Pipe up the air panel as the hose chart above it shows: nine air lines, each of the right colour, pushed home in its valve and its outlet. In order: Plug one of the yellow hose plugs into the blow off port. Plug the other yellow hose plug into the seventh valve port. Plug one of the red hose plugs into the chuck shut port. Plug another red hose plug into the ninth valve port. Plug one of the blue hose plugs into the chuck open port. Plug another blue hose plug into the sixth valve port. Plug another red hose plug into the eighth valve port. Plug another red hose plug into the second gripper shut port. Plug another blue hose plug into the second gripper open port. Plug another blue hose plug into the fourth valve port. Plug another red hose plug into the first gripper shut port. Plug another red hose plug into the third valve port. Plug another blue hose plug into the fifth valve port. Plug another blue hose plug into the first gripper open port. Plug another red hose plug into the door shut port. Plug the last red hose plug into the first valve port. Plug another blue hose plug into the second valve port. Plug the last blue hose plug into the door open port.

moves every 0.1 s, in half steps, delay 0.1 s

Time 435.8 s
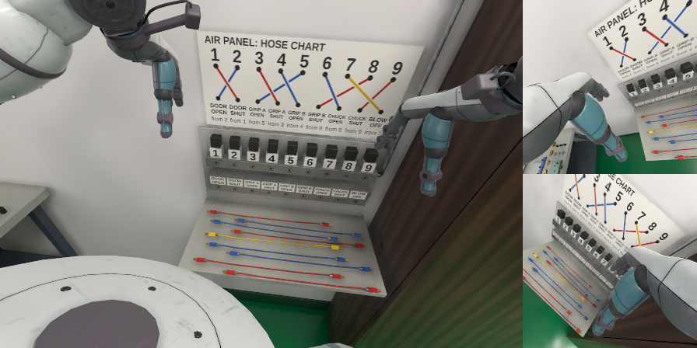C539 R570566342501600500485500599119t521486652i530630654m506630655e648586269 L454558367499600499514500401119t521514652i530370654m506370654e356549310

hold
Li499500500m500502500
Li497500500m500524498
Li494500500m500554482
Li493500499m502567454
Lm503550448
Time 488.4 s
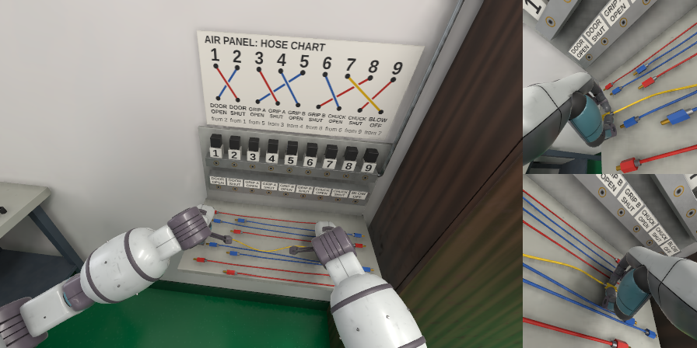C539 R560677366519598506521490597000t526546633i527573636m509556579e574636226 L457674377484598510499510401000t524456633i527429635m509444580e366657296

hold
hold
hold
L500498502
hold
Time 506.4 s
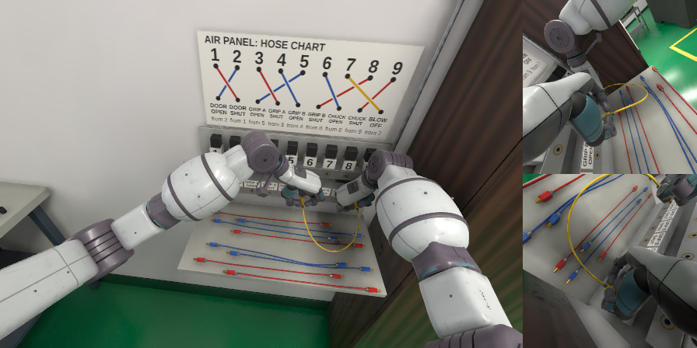C539 R590651396550578538413545520000t528544635i532570636m509556578e572594264 L537635378512598518401512500000t524456634i527428635m509444580e409629332

hold
R493492509t499510495i498491495
R493494507t499500500i500499500
R492494505t500499500i500501500
R494498501
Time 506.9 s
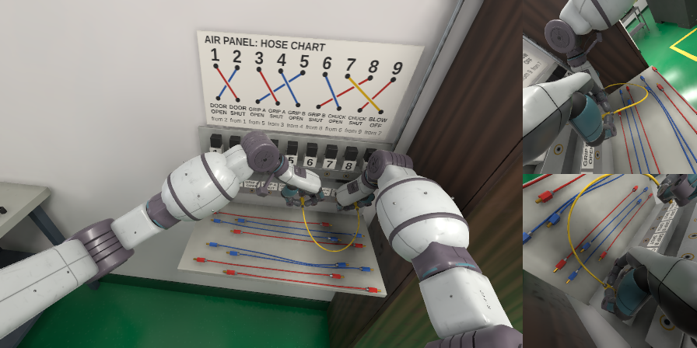C539 R590651396550578539413545520000t528543635i531570636m509556578e572594264 L537635378512598518401512500000t524456634i527428635m509444580e409629332

R497502494492506501500t500499499i500502499
R500504486482512502500i500502500m500500501
R502504482478514502500t500496499i500505500m500500502
R502504480478514502500m500499502
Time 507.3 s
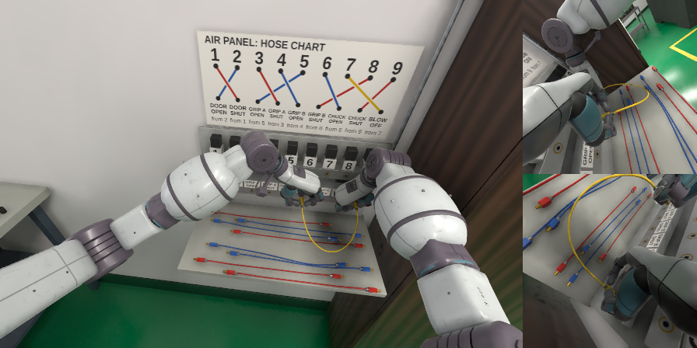C539 R589651395550580533414546521002t527541635i532572636m509556578e571593265 L537636378512598518401512500000t524456634i527428635m509444580e408629332

R502504480478512502500t498499499i498503500m500499507
R504500481478512502500i497501500m500498509
R501498488486508502500t498502500i497500500m500499509
Ri498500500m500500507
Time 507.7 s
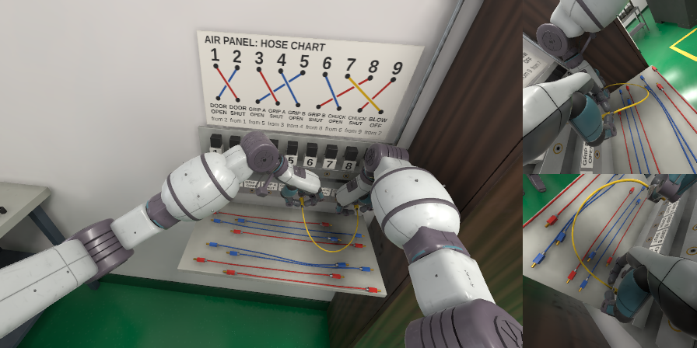C539 R590652390551585517414547521006t526539634i530576636m509554585e567589270 L537636378512598518401512500000t524456634i527428635m509444580e409629332

Rt499501500i498500500
Rm500501503
hold
hold
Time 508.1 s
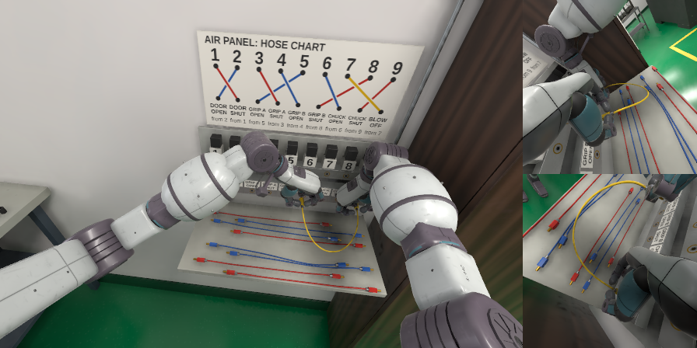C539 R590652389551585514415548522004t525541634i527576636m509554592e566589271 L537636378512598518401512500000t524456634i527428635m509444580e409629332

R500500502t499503500i500496500
Rt499505500i500495500
Ri500495500
R500498502t500504500i500495500
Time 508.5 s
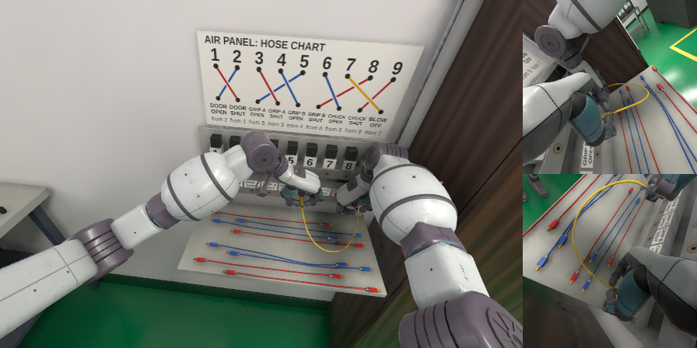C539 R590652389551585514415548522001t524543634i527573636m509555593e566589272 L537636378512598518401512500000t524456634i527428635m509444580e409629332

Rt500504500i500495500
R500498504i501495500
R501498508t500504499i501494499
R501498512t500501499i501494498
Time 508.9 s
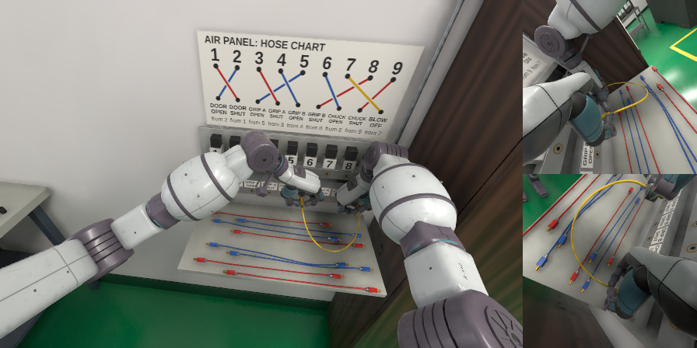C539 R590652389551585514415548522000t524547634i527568636m509555593e566588272 L537636378512598518401512500000t524456634i527428635m509444580e409629332

R500498516t500502499i500498499
R498496522t500505497i500496497m500500498
R497496528m500500496
R497498528
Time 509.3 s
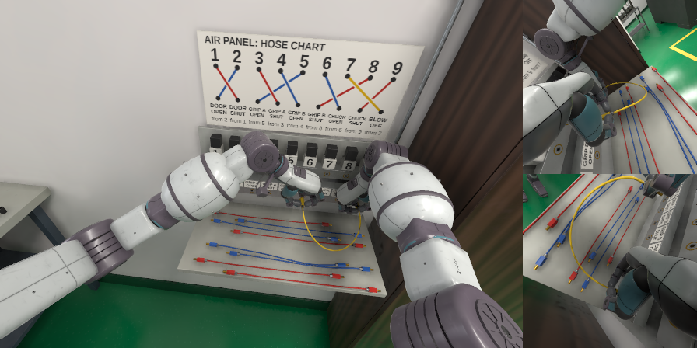C539 R590652390551585513415547522000t526546634i527567636m509555593e563587275 L537635377512598518401512500000t524456634i527428635m509444580e409629332

Ri501494497m500500496
Ri501494497m500500496
hold
R500498518t499508497i501492496m500500496
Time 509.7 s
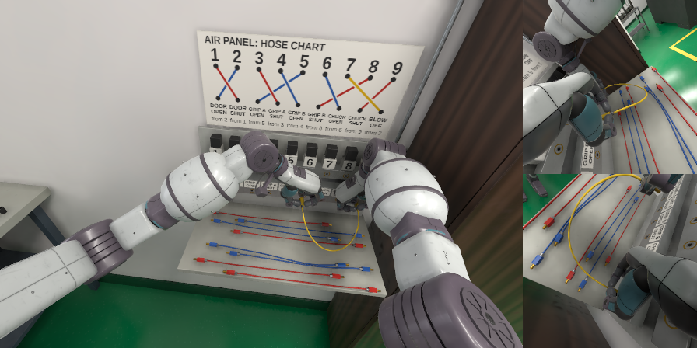C539 R590652392551585513415548521000t525546633i527568636m509555587e560586277 L537635377512597519401513500000t524456634i527428635m509444580e409629332

hold
hold
Rt500509496i502491495m500500497
hold
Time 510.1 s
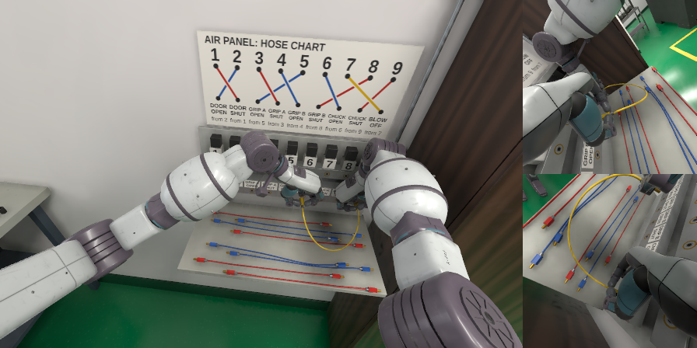C539 R590651393551585514415548521000t525546634i527568637m509555584e559586278 L537635378512597519401513500000t524456634i527428635m509444580e409629332

R501500512t500511495i502490494m500501497
R502498514
R502496516
hold
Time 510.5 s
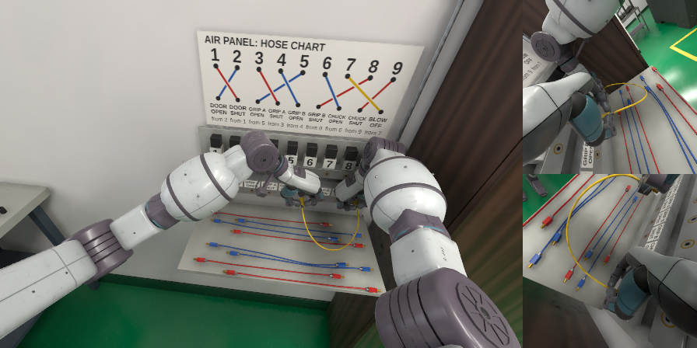C539 R590651393551585513415548521000t525546633i528568637m509556580e559585278 L537635378512598518401512500000t524456634i527428635m509444580e409629332

Rm500500499
hold
hold
R502496514t500506498i501494497
R501498510t500501500i500499500
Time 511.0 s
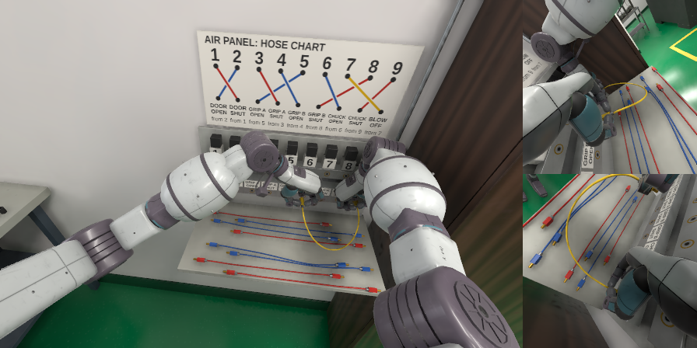C539 R590651393551585513415548521000t525546633i528568637m509556579e558585278 L537635378512597519401513500000t524456634i527428635m509444580e409629332

R501498506t500499500i500501500m500500501
R500500500
R502500496t500498500i500502500
R499500490t500498500
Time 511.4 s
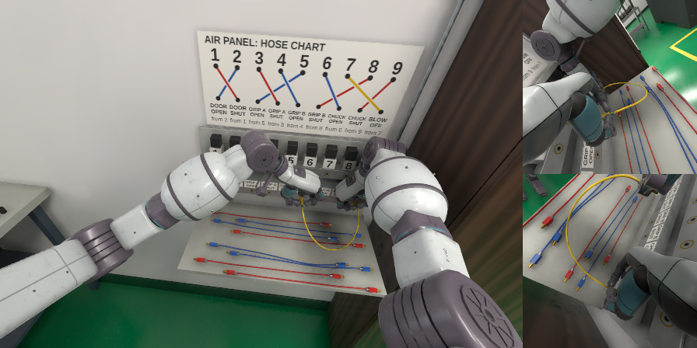C539 R590651393551585514415548521000t525546633i528568637m509556580e560586277 L537635378512598518401513500000t524456634i527428635m509444580e409629332

R495494489t500495500i499505500
R492486485500500498500i499507499m500499505
R486476479t499497500i499505499m500500507
R480474466t499500500m500500507e548504459
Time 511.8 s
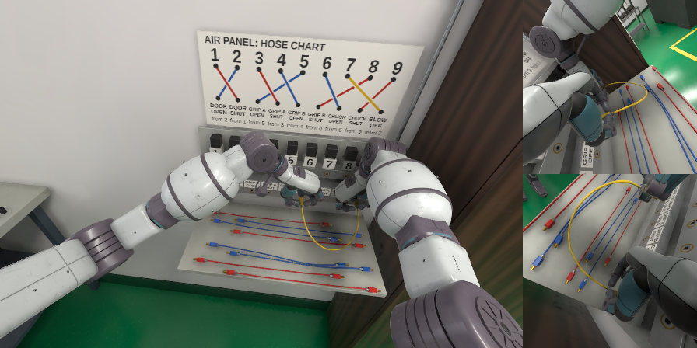C539 R589650391552585514415548522003t525542634i527573637m509556581e564587273 L537636378512598518401513500000t524456634i527428635m509444580e409629332

R485480439m500500507e567512434
R493488414m500499506e581520413
R503498395
R510500388498502504500
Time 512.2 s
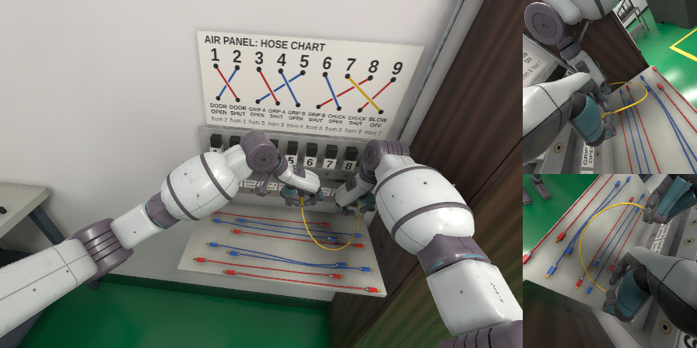C539 R586645380553584514416549522004t524541634i527575636m509555591e577590260 L537635378512598518401513500000t524456634i527428635m509444580e409629332

R513500394500506504500
R510504406501510506500
R508510429505518508500
R507512451507528509500
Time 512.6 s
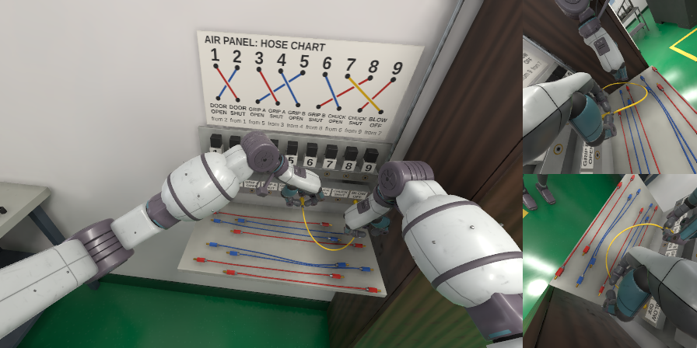C539 R587646358552585513416548525003t524541634i527575636m509554592e591595239 L537635378512598518401513500000t524456634i527428635m509444580e409629332

R506516465509534511500
R505518471511536513500
R505516471513536513500e518516446
R503516472513536511500
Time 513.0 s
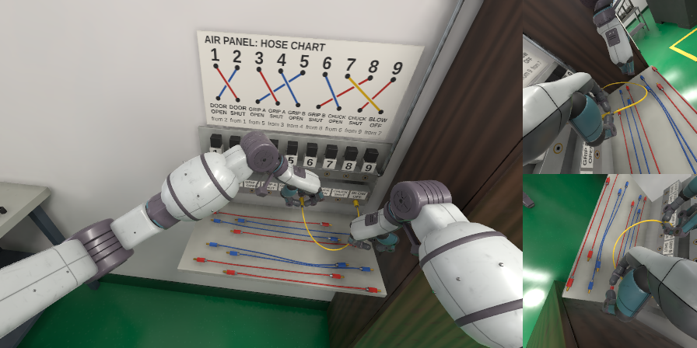C539 R588649350548587508421539547003t524541634i527575636m509554592e596600227 L537636378512598518401513500000t524456634i527428635m509444580e409629332

R505516471513536511500
R505516473513536511500
R505516473513536511500
R503516474513536511500
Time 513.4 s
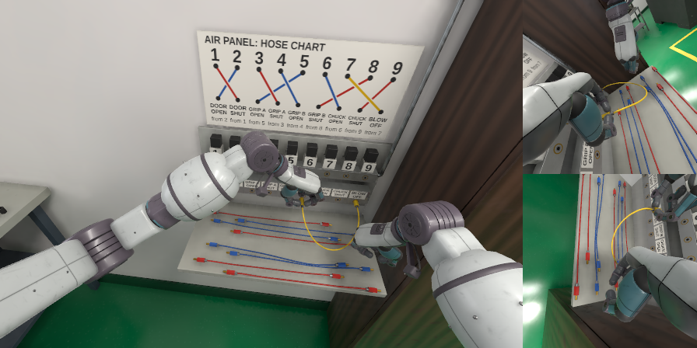C539 R589652344543590504434529569003t524541634i527575636m509554592e599603216 L537636378512598518401513500000t524456634i527428635m509444580e409629332

R505516471513536511500
R503518472513536511500
R505516471513538511500
R503518472513536511500 L502498500
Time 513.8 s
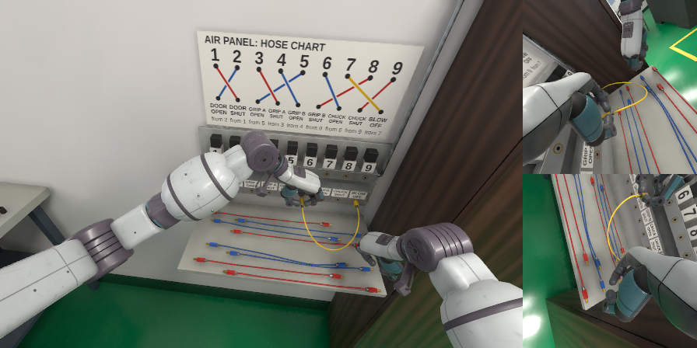C539 R590656338537593502453517586003t524541634i527575636m509554592e600607205 L537636378512598518401513500000t524456634i527428635m509444580e409629332

R505516471513536511500 L508490503
R505516473513536511500 L521480506
R507516473513536511500 L537462510
R505518471513536511500e499514456 L552448514
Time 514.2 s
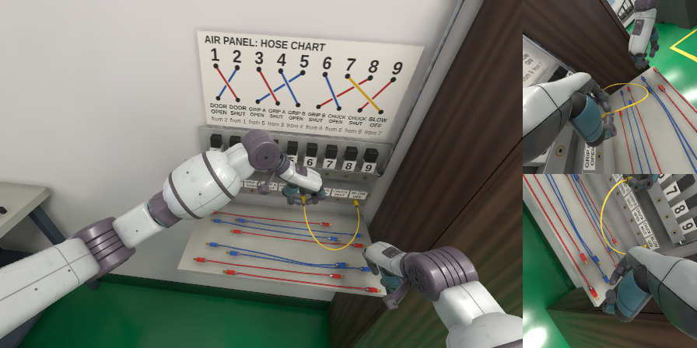C539 R590659332530595502476506597003t524541634i527575636m509554592e600611195 L539634379512598518401513500000t524456634i527428635m509444580e411628332

R505518469513538509500e497514456 L560438518i501505497
R505516471513536509500 L564438519
R503516474513534509500 L559446522500500500500
R503516475511532509500 L547466523498500500500
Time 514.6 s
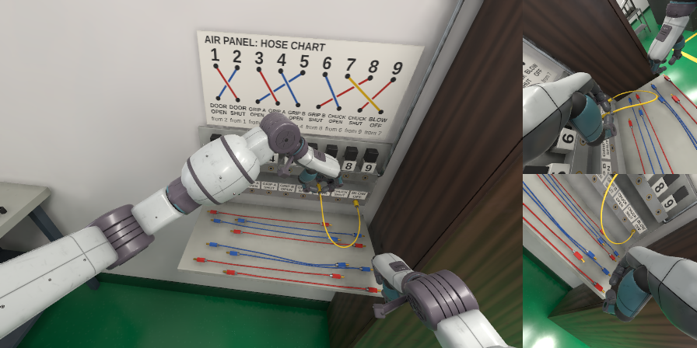C539 R591662327523597504503496600003t524541634i527575636m509554592e599614186 L550622382512598518401512500000t524456634i527428635m509444580e424619336

R500514480509526507500 L531498529494500501500t500495498i501506497m500500499
R503506488504516504500 L520518534494500499500i501507496
R501504494502508502500 L508534537492500499500t500493497
L506536534492500501500i502508495
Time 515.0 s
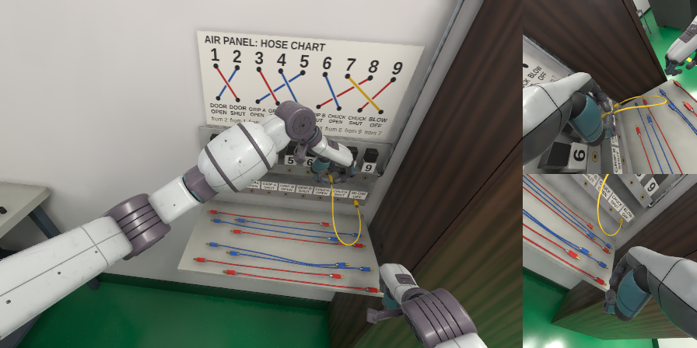C539 R591665322519598506521490597003t524541634i527575636m509554592e597618180 L558620388511598514401512500000t524456634i527429635m509444579e433612336

L503528526t500492497i502509495
L504520516498500500500
hold
Lt500495498i501507496
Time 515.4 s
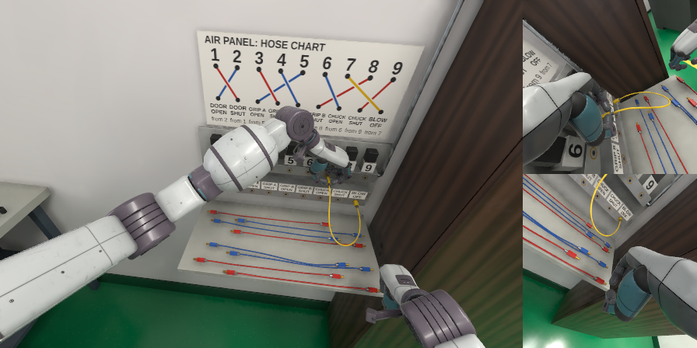C539 R592665322519598506523490597003t524541634i527575636m509554592e597618180 L559626393511599510401511499000t524455634i527428635m509444579e436611336

Lt500497499i501505497
hold
Lm500500501
L500498504504500498500
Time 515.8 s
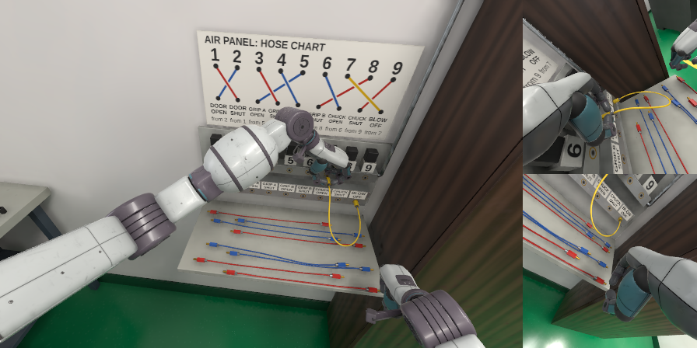C539 R592665322519598506522490597003t524541634i527575636m509554592e597618180 L559626393511599510401511499000t524455634i527428635m509444579e436611336

L501496508508500497500
L499498508508498497500
L501498506
L500500504
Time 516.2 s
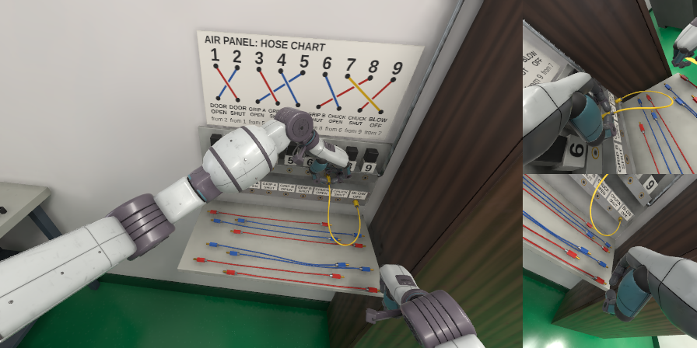C539 R592665322519598506522490597003t524541634i527575636m509554592e597618180 L559626394513598514401513499000t524455634i527428635m509444580e435612336

hold
L498498502
L498496502
L496494502
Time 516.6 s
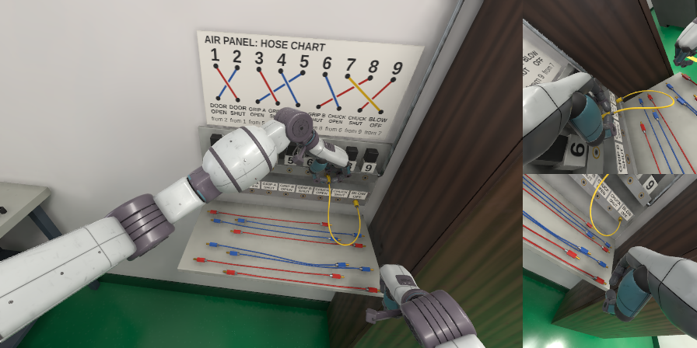C539 R592665322519598506522490597003t524541634i527575636m509554592e597618180 L559626395513598514401513499000t524455634i528428635m509444580e435612336

L496494500
L498498500
L502504502t500495498
L504506502t500497498
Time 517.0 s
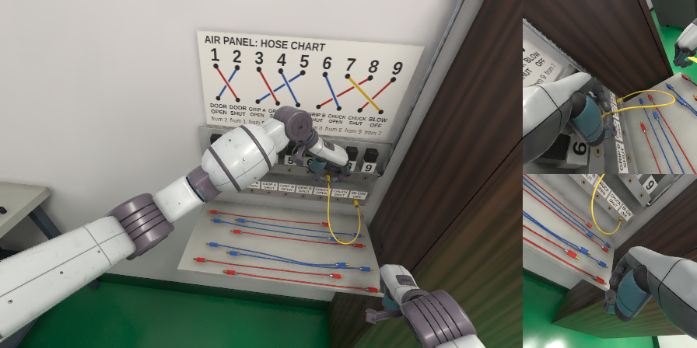C539 R592665322519598506522490597003t524541634i527575636m509554592e597618180 L559625395513598514401513499000t524456634i528428635m509444580e435612336

L504508502
L502508500
L502508500i500504498
L500502500
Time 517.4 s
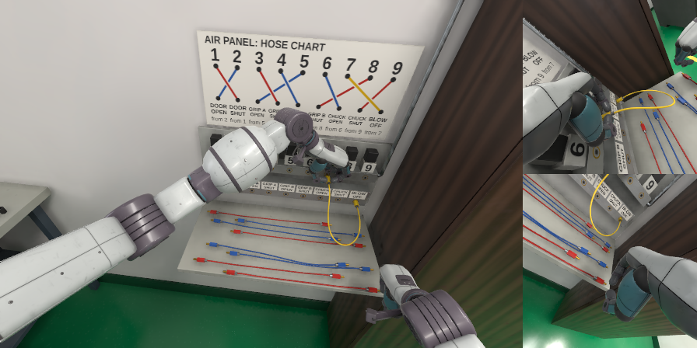C539 R592665322519598506522490597003t524541634i527575636m509554592e597618180 L559626395513598514401513499000t524456633i528429635m509444580e435612336

L500498502
L498494502
L498494502
L498494502
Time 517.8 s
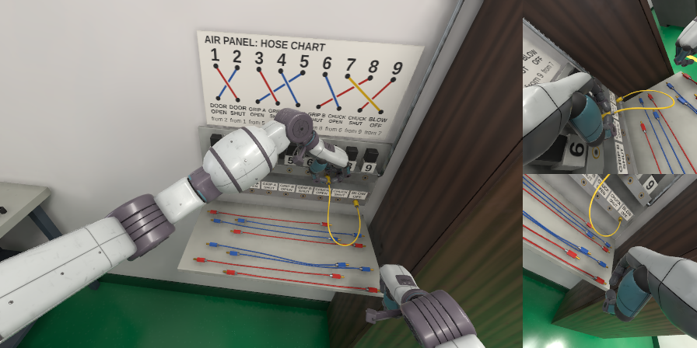C539 R592665322519598506522490597003t524541634i527575636m509554592e597618180 L559626395513598514401513499000t524456633i527428635m509444580e435612336

L498498502
hold
hold
hold
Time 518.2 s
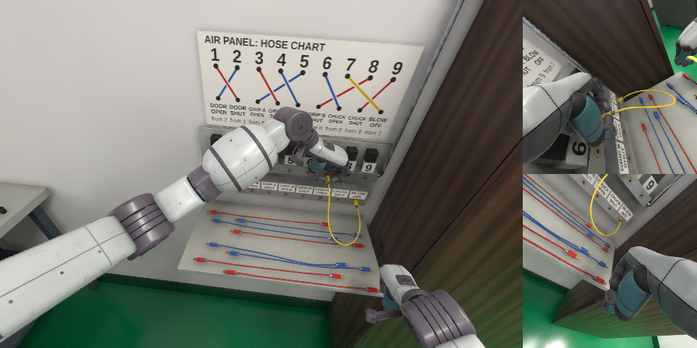C539 R592665322519598506522490597003t524541634i527575636m509554592e597618180 L559626396513598514401513499000t524456633i527428635m509444580e435611336

hold
L500500502
L501502506
hold
Lt501496499i501505497
